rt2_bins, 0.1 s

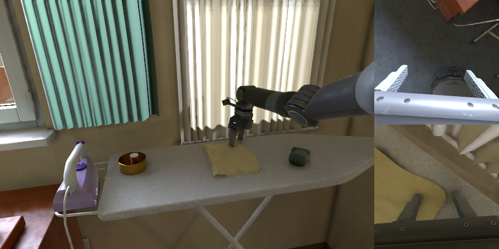R 584 -647 895, 20 -3 -98, -9 -100 1, 62. L 641 234 896, 0 0 -100, 0 -100 0, 110. Camera 193 231 1342, 55 -75 -36, -82 -57 -5

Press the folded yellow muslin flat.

0 129 129 129 129 128 128 112 128 128 128 128 128 128 0
